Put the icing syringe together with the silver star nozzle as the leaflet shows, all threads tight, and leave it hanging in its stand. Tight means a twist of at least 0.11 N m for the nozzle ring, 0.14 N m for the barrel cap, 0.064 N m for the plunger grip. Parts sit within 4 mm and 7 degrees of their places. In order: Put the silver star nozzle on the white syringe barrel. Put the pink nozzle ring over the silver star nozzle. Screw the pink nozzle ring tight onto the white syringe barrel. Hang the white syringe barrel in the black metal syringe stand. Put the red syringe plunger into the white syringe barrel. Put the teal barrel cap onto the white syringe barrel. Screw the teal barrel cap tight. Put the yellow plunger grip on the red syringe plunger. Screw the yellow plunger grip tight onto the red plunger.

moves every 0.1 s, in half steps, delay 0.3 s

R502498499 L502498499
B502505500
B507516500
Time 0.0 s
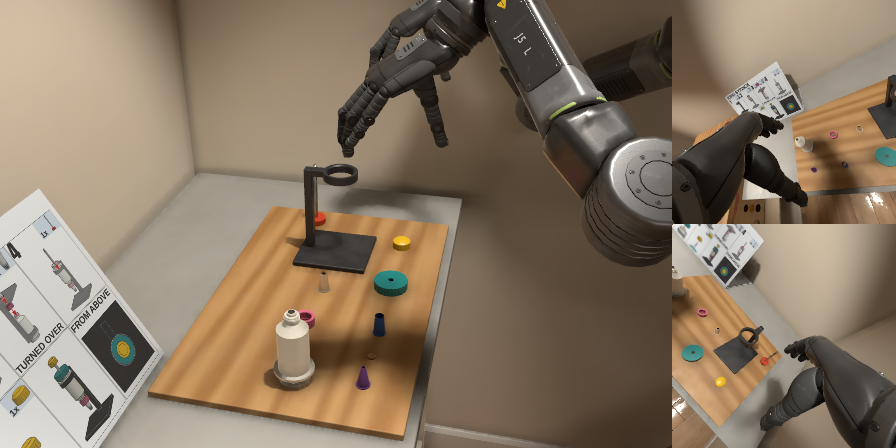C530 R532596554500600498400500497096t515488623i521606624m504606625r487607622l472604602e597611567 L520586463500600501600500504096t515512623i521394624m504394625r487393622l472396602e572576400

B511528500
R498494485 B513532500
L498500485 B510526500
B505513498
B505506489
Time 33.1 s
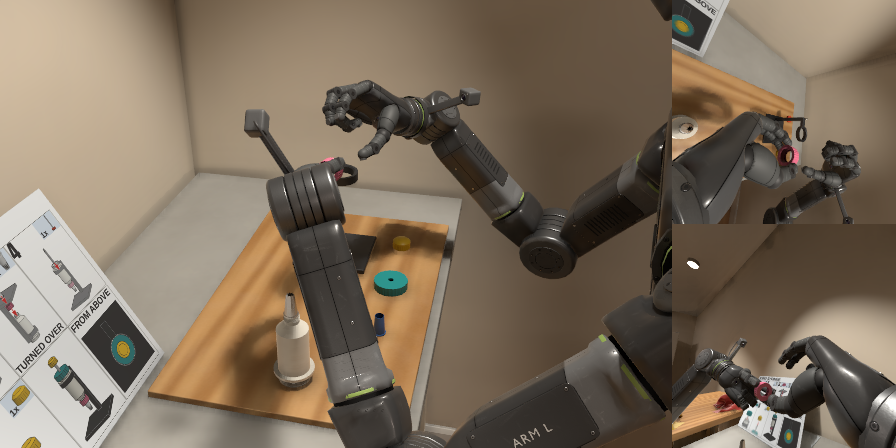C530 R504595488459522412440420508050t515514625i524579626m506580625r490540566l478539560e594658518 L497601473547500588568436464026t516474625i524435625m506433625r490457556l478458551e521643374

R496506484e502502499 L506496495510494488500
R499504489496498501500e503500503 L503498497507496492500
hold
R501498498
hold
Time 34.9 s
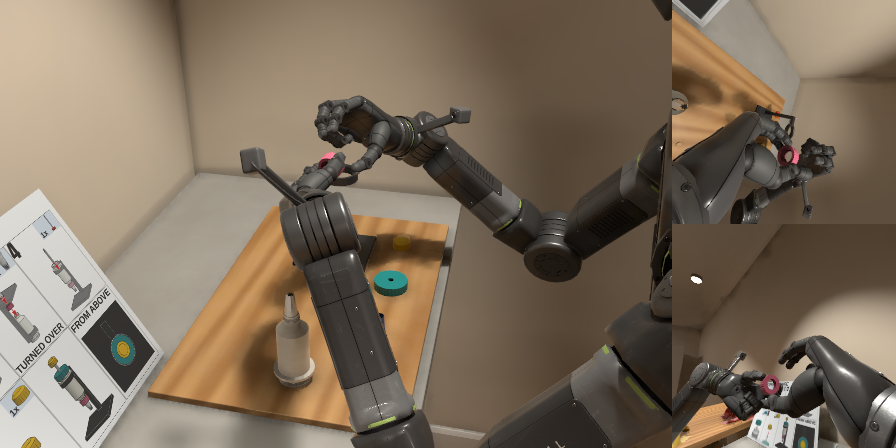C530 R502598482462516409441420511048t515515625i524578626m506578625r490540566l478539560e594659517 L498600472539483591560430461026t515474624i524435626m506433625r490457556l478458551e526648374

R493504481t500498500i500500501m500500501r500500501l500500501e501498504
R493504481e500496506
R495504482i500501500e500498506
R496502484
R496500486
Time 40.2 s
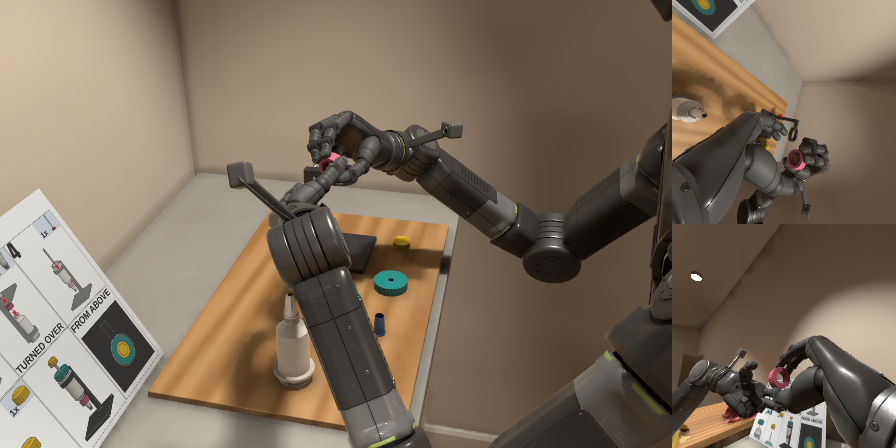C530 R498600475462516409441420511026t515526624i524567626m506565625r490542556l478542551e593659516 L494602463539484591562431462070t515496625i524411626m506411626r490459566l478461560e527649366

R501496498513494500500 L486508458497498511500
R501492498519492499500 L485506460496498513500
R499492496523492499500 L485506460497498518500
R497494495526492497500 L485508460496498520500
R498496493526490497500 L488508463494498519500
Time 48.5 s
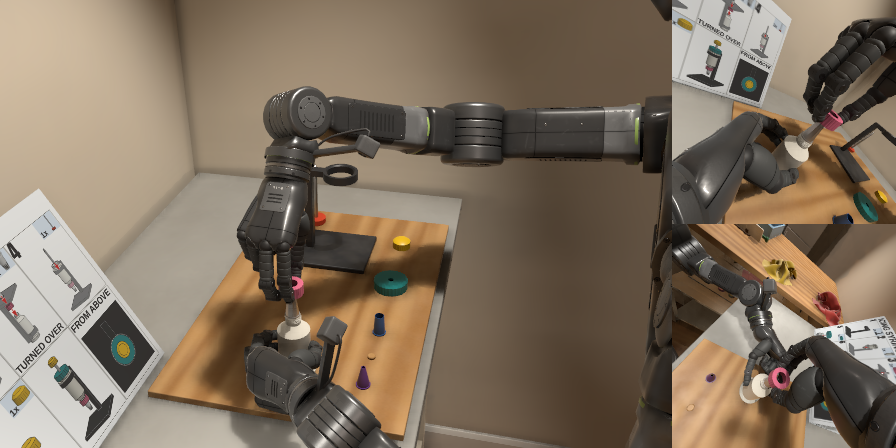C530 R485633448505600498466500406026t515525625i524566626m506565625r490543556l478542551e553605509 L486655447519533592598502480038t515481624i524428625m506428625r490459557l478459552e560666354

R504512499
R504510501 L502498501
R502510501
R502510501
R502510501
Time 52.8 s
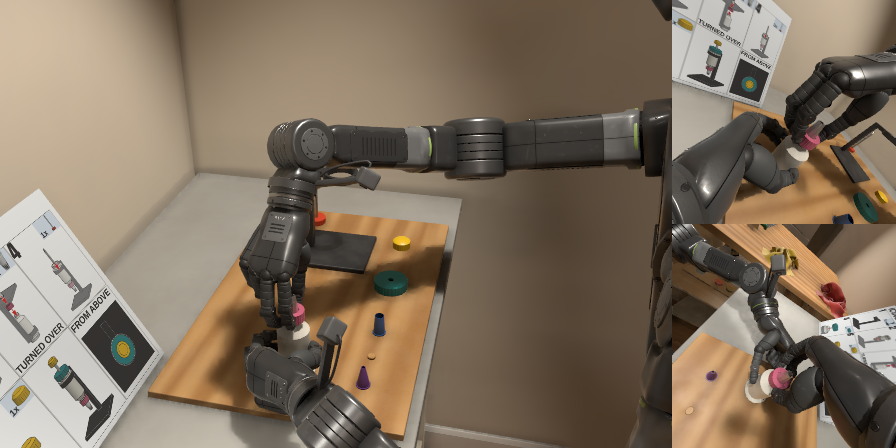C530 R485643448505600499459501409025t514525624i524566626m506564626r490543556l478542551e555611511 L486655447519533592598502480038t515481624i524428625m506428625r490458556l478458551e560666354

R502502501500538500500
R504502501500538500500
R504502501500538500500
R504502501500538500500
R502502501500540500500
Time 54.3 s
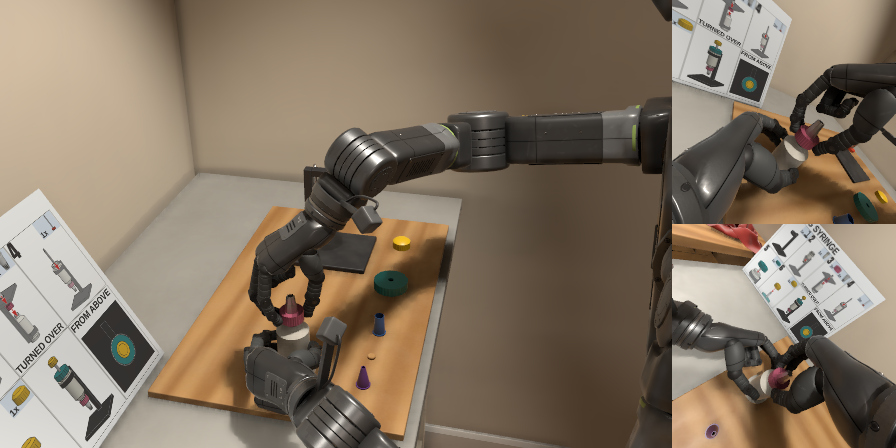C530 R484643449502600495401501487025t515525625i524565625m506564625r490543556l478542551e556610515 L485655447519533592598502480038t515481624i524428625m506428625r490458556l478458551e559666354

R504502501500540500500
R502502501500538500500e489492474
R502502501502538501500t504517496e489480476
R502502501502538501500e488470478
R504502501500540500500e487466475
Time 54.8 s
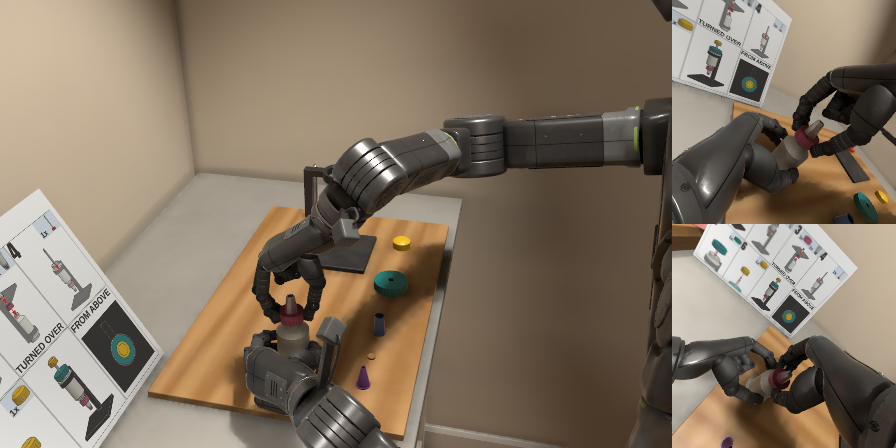C530 R484643449500600495402501521025t514525624i524565625m506564625r490543556l478542551e554609510 L485655447519533592598502480038t515481624i524428625m506428625r490458556l478458551e559666354

R504502501500540500500e487468473
R502502501500538500500e488468469
R502502501500538500500e489468467
R502502501500538500500e488470463
R502502501502540501500e491474462
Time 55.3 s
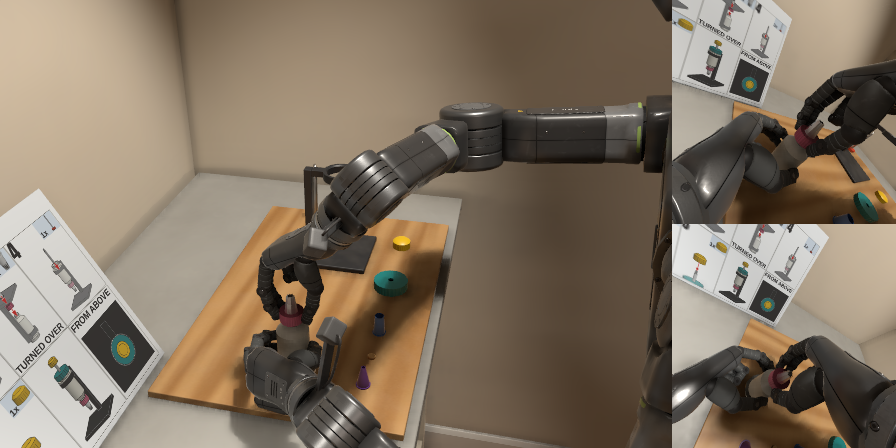C530 R485643449499600495415501552025t515525625i524565625m506564625r490543556l478542551e551601504 L485655447519533592598502480038t515481624i524427625m506428625r490458556l478458551e559667354

R502502501502538501500
R501504502500530500500e493490467
R501504502500522500500
R501502502500514500500
hold
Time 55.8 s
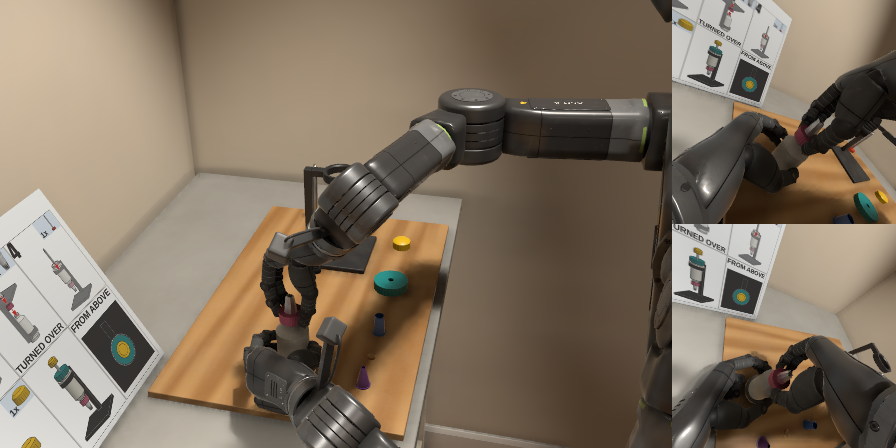C530 R485643449497600497436501577025t515525625i524565625m506564625r490543556l478542551e549595495 L485655447519533592598502480038t515480624i524427625m506427625r490458556l478458551e559667354

Rt505517496i499492498
hold
Rt504513498i499494499m500497499
Rt501504499i499498499m500499499
Rt499500500i499500500m500501500 Lt501469491i497518496r500499500
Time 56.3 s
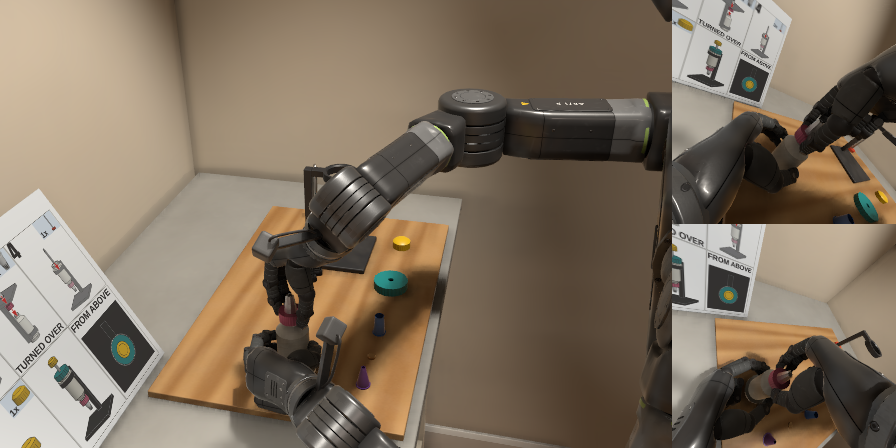C530 R485643450497600497443501582025t515525625i524565625m506564625r490543556l478542551e549595494 L485655447519533592598502480038t515480624i524427625m506427625r490458556l478458551e559667354

Rt499499500i500501500m500502500
Rt500499500i500502500m500502500
Rt501498500i500503500m500503500
Rt501495500i500506500m500507500r500499501l500499501
R502498501t501493499i500508500m500510500r500499502l501497503
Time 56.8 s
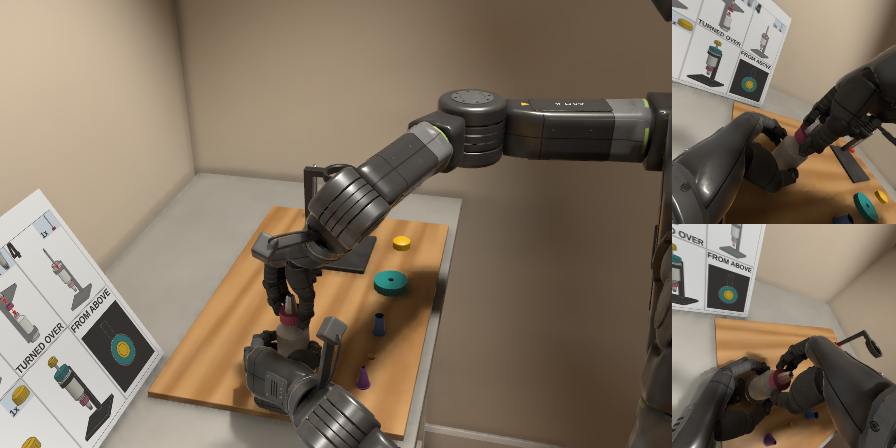C530 R485644450497600497443501582029t514522625i524567625m506566625r490543556l478542551e549595494 L486655447519533592598502480038t515481624i523427626m506427625r490457556l478458551e559667354

Rt501495499i500507500r500498506l500499504
Rt500499500r500499504l501499503
Rt500502500r500497504l501500506
Rr500498503
Rr500499503
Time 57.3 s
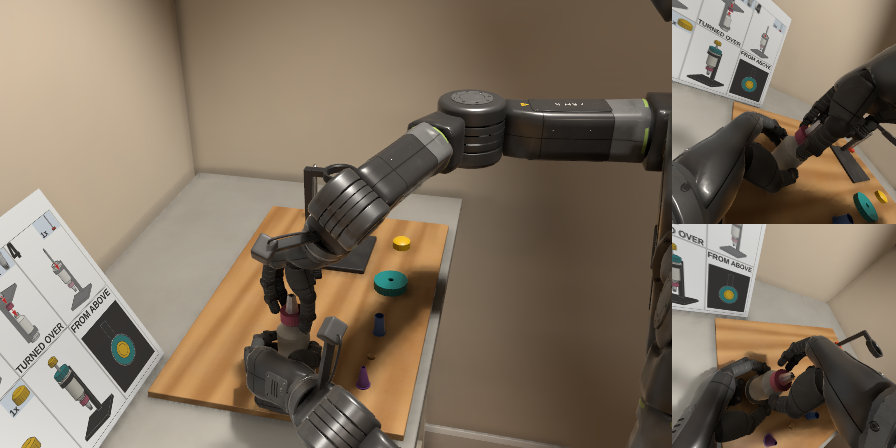C530 R485644450497600497443501582046t515515624i524576625m506576625r490541560l478540554e549595494 L486655447519533592598502480038t514481624i523427626m506427625r490457556l478458551e560667354

Rr500500502
Rr500500502l500500501
R502498501500498500500r500500502
R502498501500492500500r500501501
R504498501500484500500r500501501
R503496503500474500500e503490524
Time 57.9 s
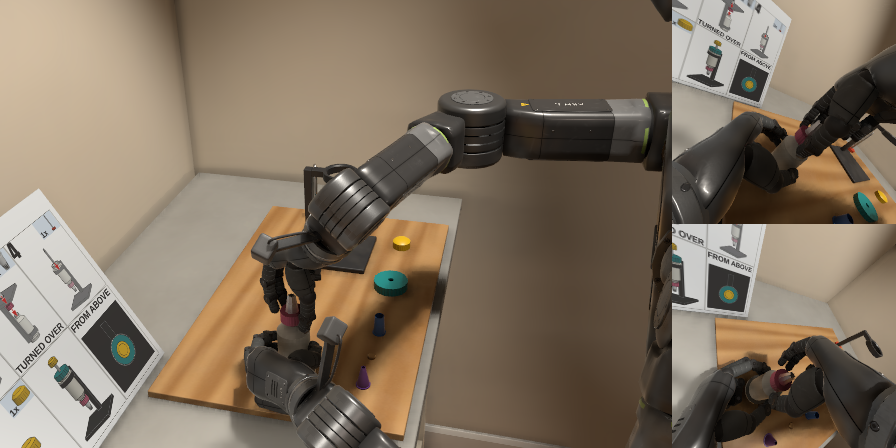C530 R485644450497600497442501582044t515517624i524576625m506576625r490539565l479539559e549595494 L486655447519533592598502480038t514481624i523427626m506427625r490457556l478458551e560667354

R501496502500466500500
R502496501500462500500
R502498499500462500500
R502498501500462500500
R502498501500462500500
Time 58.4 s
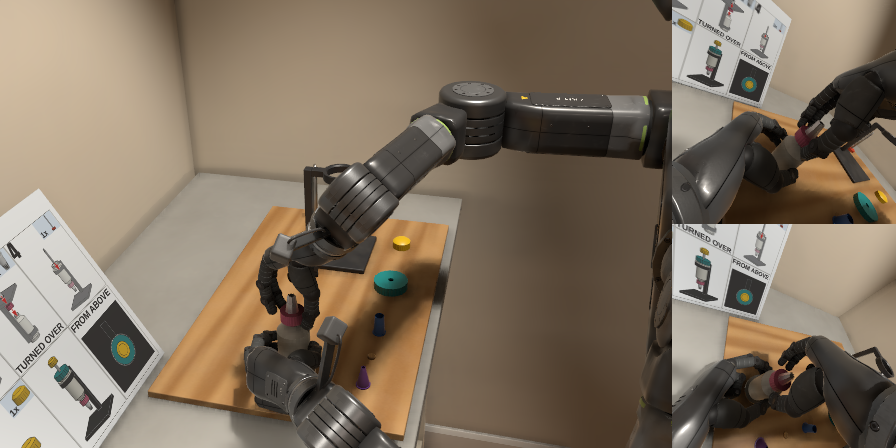C530 R485644449498600497424501565044t515517624i524576625m506576625r490540566l479539560e550594500 L486655447519533592598502480038t514481624i523427626m506427625r490457556l478458551e560666354

R502498501500462500500
R502498501500462500500
R504498501498462499500e511496533
R503496503498462499500
R501496502500462500500
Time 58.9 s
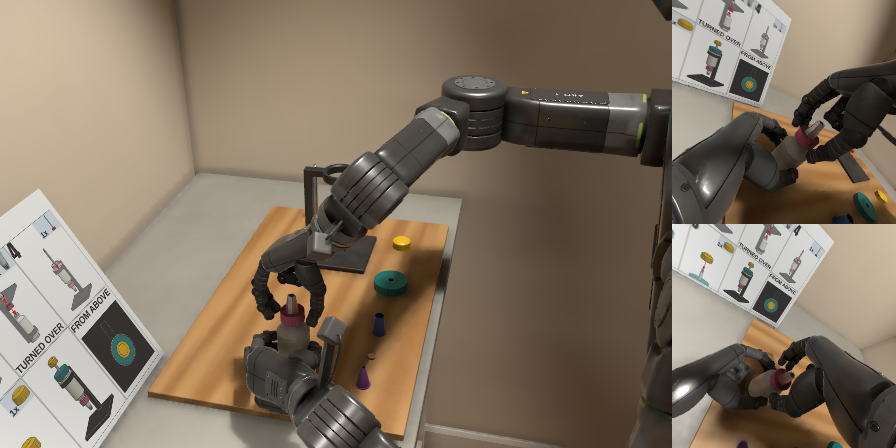C530 R485644449500600497407501536044t515517624i524576625m506576625r490540566l479539560e552594508 L486655447519533592598502480038t514481624i523427626m506427625r490457556l478458551e560666354

R500498500499462502500
R500498500499462502500
R502496501500462500500
R502496501500462500500
R502498501500462500500
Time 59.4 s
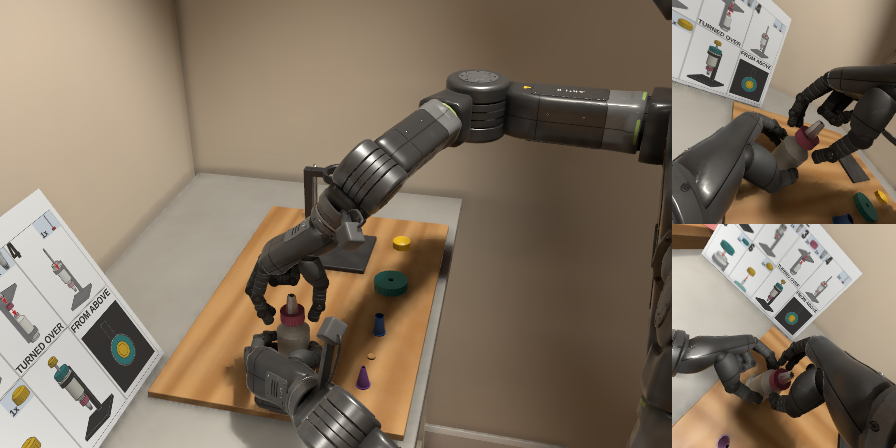C530 R484644449501600497400501502044t515517624i524576625m506576625r490540566l479539560e555595516 L486655447519533592598502480038t514481624i523427626m506427625r490457556l478458551e560666354

R502498501498462499500
R502498501498462499500e506502514
R501498502499462502500
R501496502499462502500
R502496501500462500500
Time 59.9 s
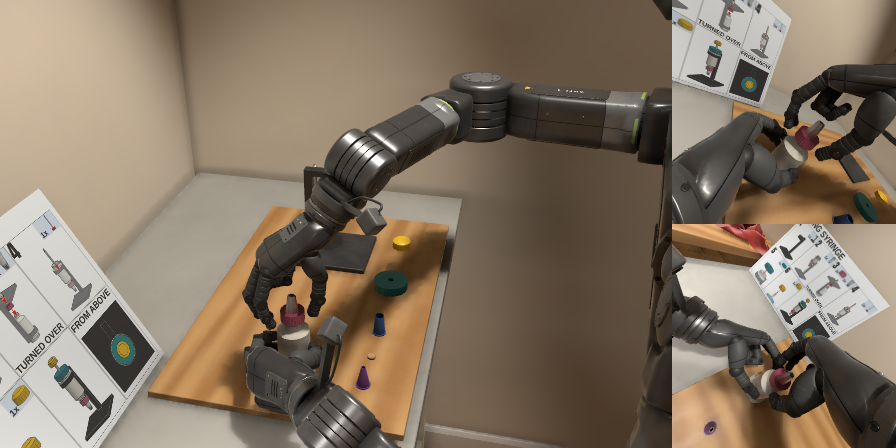C530 R484643448502600497405501468044t515517624i524576625m506576625r490540566l479539560e557596520 L486655447519533592598502480038t514481624i523427626m506427625r490457556l478458551e560666354

R502498501500462500500
R502496499500462500500
R502496501499462502500
R502498501499462502500
R504498501500462500500
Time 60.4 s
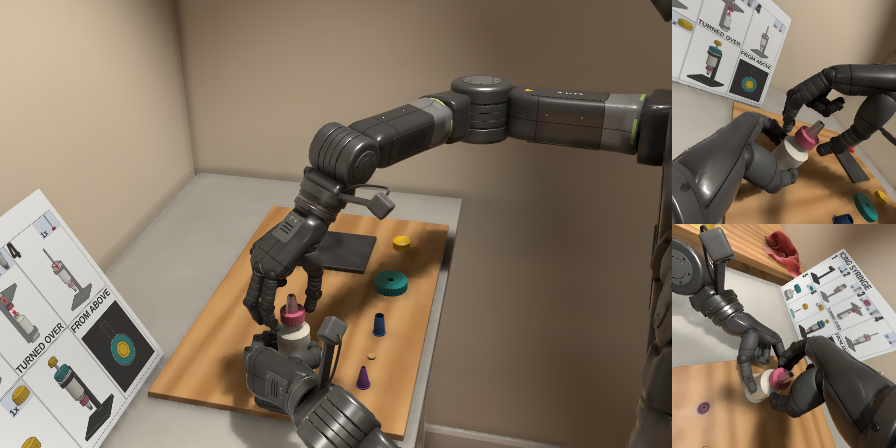C530 R484643448502600498422501438044t515517624i524576625m506576625r490540566l479539560e557599521 L486655447519533592598502480038t514481624i523427626m506427625r490457556l478458551e560667354

R502496499500462500500
R502498501500462500500
R502498501500462500500
R502498501499460502500
R502498501499462502500e489498474
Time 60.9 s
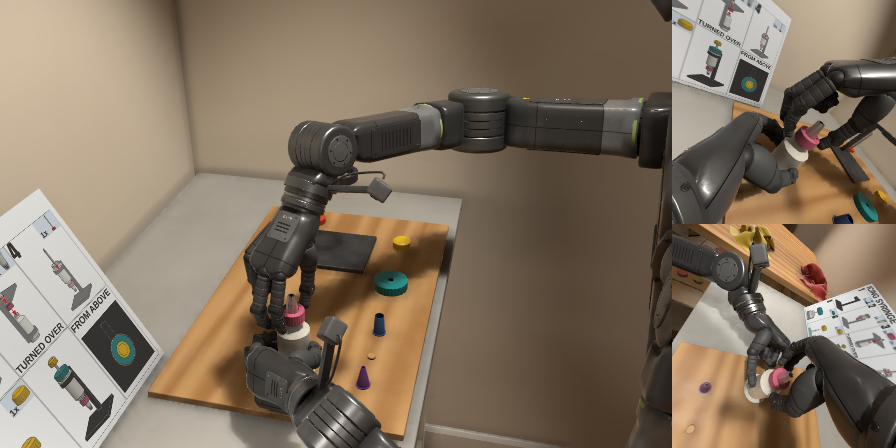C530 R485643448503600499447500415044t515517624i524576625m506576625r490540566l479539560e556602517 L486655447519533592598502480038t515481624i523427626m506427625r490457556l478458551e560667354

R502498501498464499500
R502496501500470500500
R504498501500476500500
hold
hold
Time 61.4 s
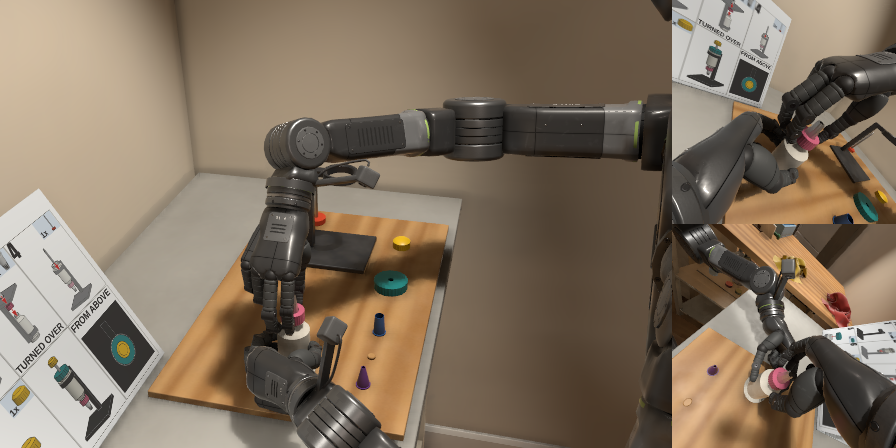C530 R485643448503600499477500403044t515517624i524576625m506576625r490540566l479539560e553603510 L486655447519533592598502480038t515481624i523427626m506427625r490457556l478458551e560667354

R502498501
hold
Rt500503500i500497500m500497500
Rt500505500i500495500m500495500
Ri500495500
Rt500504500i500495500m500495500
Rt500503500i500495500m500495500
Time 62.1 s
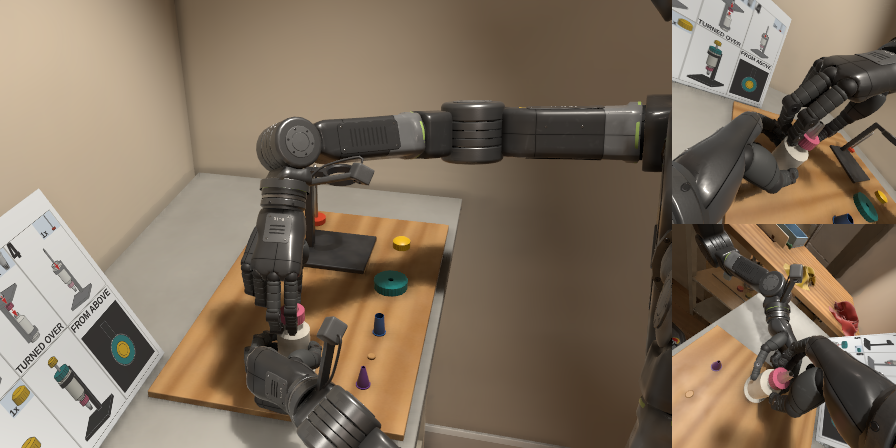C530 R485643448503600499482500402041t515519624i524575625m506575625r490540566l479539560e552603509 L486655447519533592598502480038t514481624i523427626m506427625r490457556l478458551e560667354

Rt500503500i500495500m500495500
Rt500504500i500495500m500495500
Rt500499500i500499500m500495500
Rm500495500
Rt500503499i499496499m500499499
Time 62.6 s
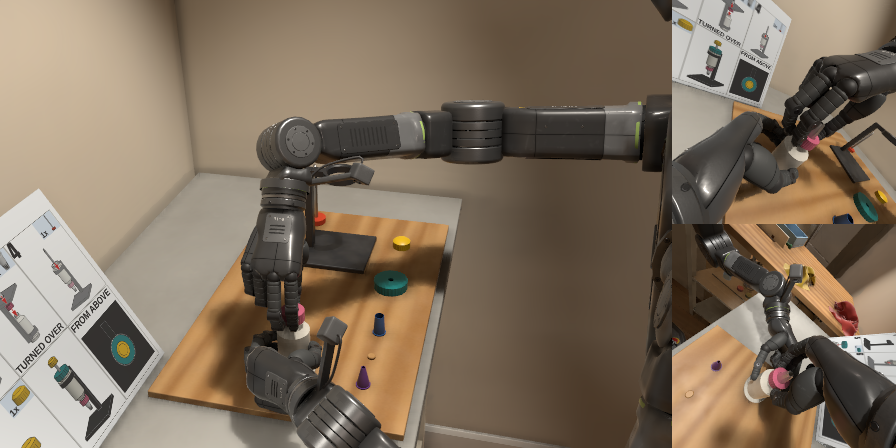C530 R485643448503600499482500402029t515523624i524568626m506567625r490540566l479539560e552602509 L486655447519533592598502480038t514481624i523427626m506427625r490457556l478458551e560667354

Rt501510498i499493498m500497498r500500499l500500498
Rt501512498m500497498r500500497
Rt501512498i499493498m500495498l501500497
Rt501512497r500500497
Ri499492498r500500497l501501497
Rt501512497m500494498r500500497
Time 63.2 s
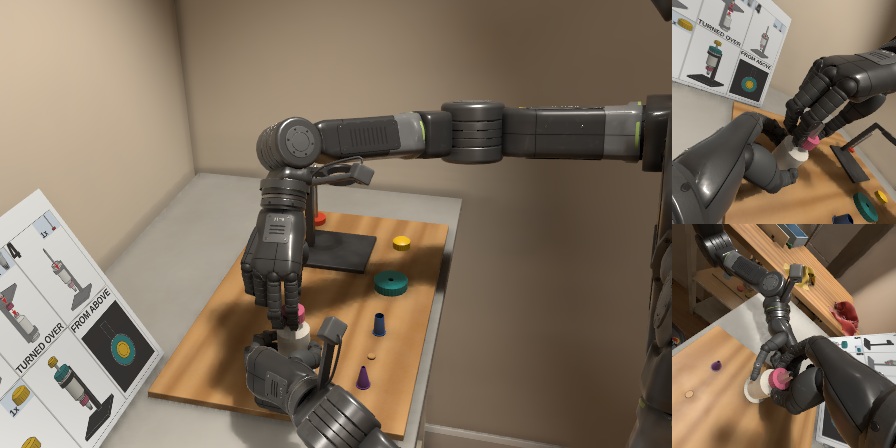C530 R485643448503600499482500402026t515525624i524567625m506564625r490540563l479539558e552603509 L486655447519533592598502480038t514481624i523427626m506427625r490457556l478458551e560667354

Rt501513497r500500497l500500498
Ri499491498r500500497l500500498
R502498501499506502500l500500498
R502498501499516502500t501514497r500501498l500501498
R503498503500526500500l500501498
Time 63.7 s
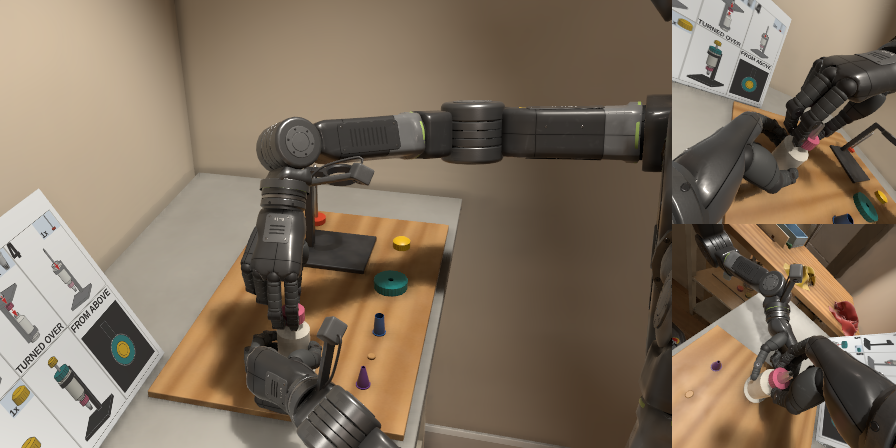C530 R485643448503600499482500402025t515525624i524567625m506564625r491540559l479540554e552603509 L486655447519533592598502480038t514481624i523427626m506427625r490457556l478458551e560667354

R503498503500534500500t501515497
R501498502500538500500m500494498r499501499l500501499
R502498501500538500500t502515496i498491497e510488528
R502498501500538500500t502516496m500493497r499501499
R502498501500538500500t503516496r500502499
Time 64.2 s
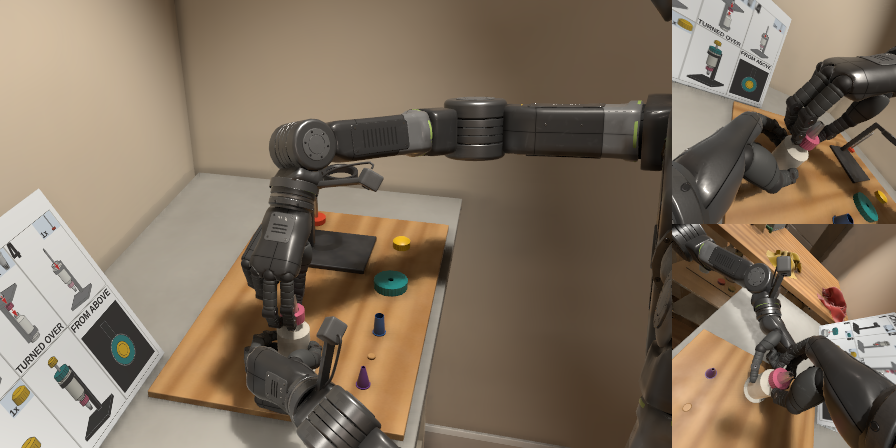C530 R485643448502600499459500409025t514525624i524566626m506564625r490541557l479541551e555603515 L486655447519533592598502480038t514481624i523427626m506427625r490457556l478458551e560667354

R502498501500538500500i499491498
R502498501502538501500
R502498501499540502500
R502498501499540502500 Li499517495m500513496
R504498501500538500500
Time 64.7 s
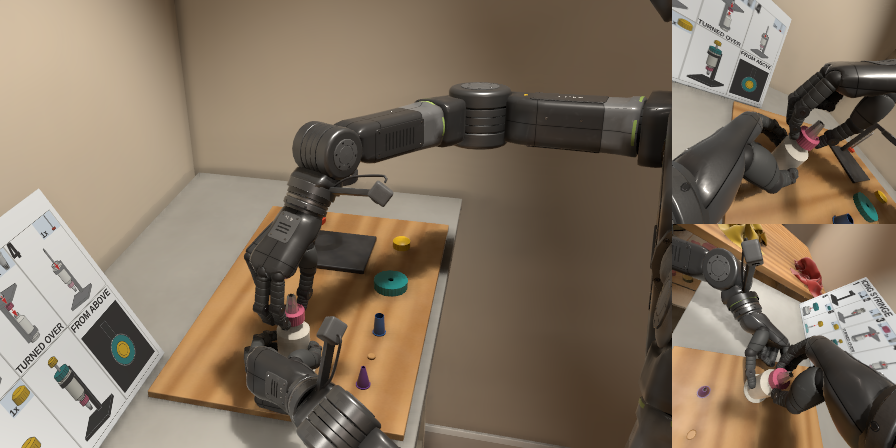C530 R484643448502600499431501428025t515525624i524566625m507564625r490543556l478542551e557599520 L486655447519533592598502480038t514481624i523427626m506427625r490457556l478458551e559667354

R502500501500538500500
R502498501500538500500e497482495
R502498501500538500500t503517496
R502498501500540500500
R502498501502538501500
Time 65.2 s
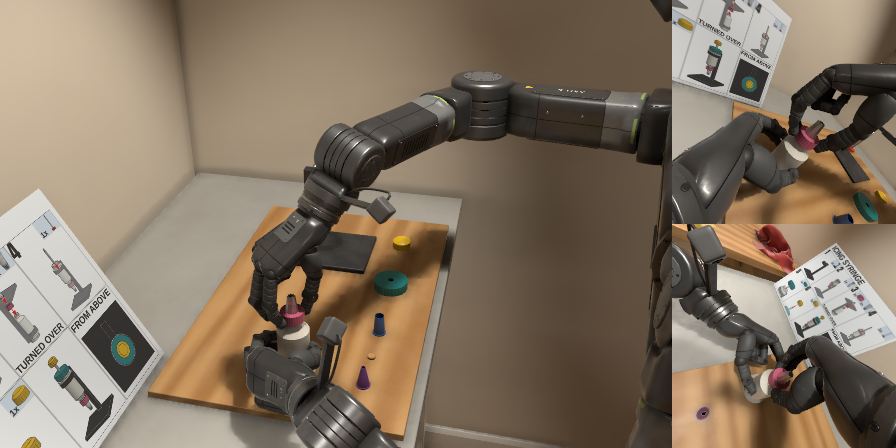C530 R484643448501600498411500455025t515525624i524566626m507564625r490543556l478542551e557596521 L486655447519533592598502480038t515481624i524427625m507427625r490457556l478458551e559667354

R502498501502538501500
R502498501500538500500
R502500501500538500500
R502500501500538500500e490488476
R502498501500540500500
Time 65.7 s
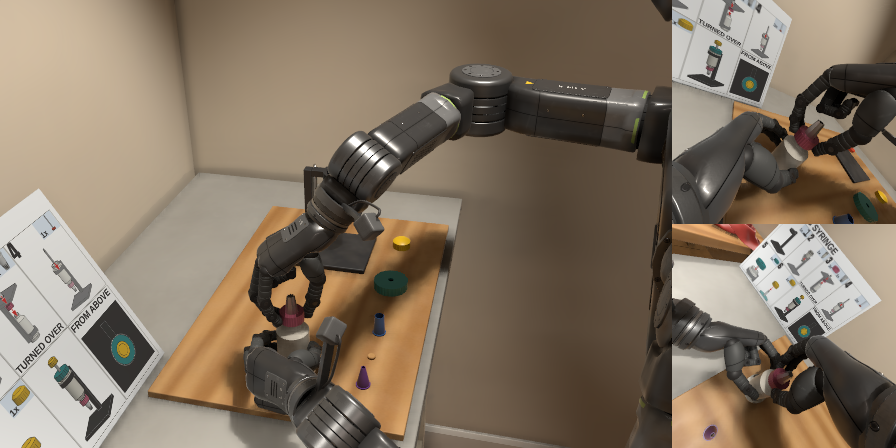C530 R484643449500600498401500489025t515525624i524566626m507564625r490543556l478542551e555593517 L485655447519533592598502480038t515481624i524427625m507427625r490457556l478458551e559666354

R502498501502540501500
R504500501502538501500t504518495i498491497m499494498
R502500501500538500500
R502500501500538500500
R502500501500540500500
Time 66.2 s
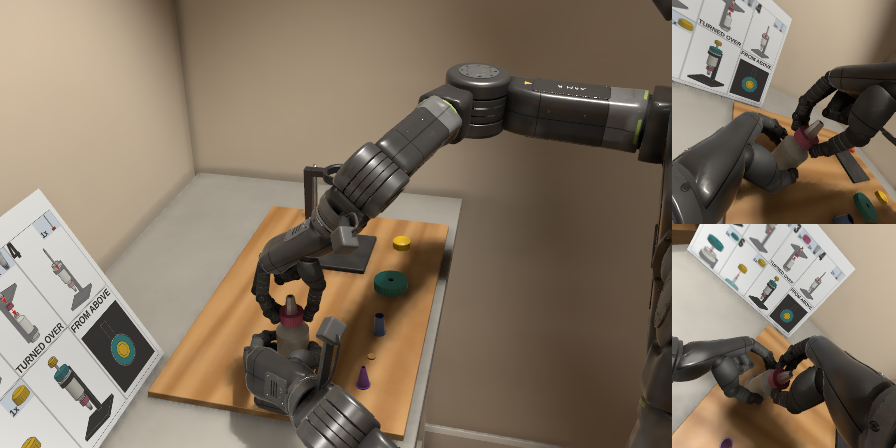C530 R484643449499600499403500523025t515525624i524566625m507564625r490543556l478542551e553591511 L485655447519533592598502480038t515481624i524427625m507427625r490457556l478458551e559666354

R502500501502540501500
R502500501501538498500e489496459
R502500501501538498500
R501500502500538500500
R502500501500538500500
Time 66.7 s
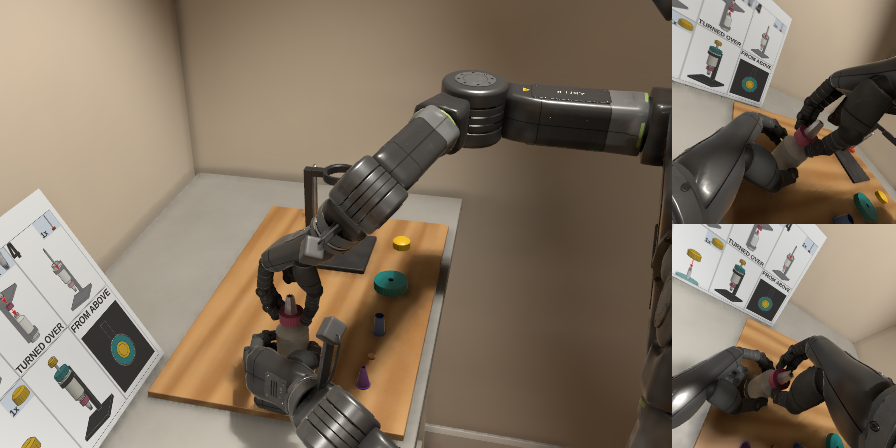C530 R484643449499600499416500555025t515525624i524566625m506563625r490543556l478542551e550591502 L485655447519533592598502480038t515480624i524427625m507427625r490457556l478458551e559666354

R501500502500538500500
R502500501501532498500
R504500501501524498500
hold
R501498502500504500500
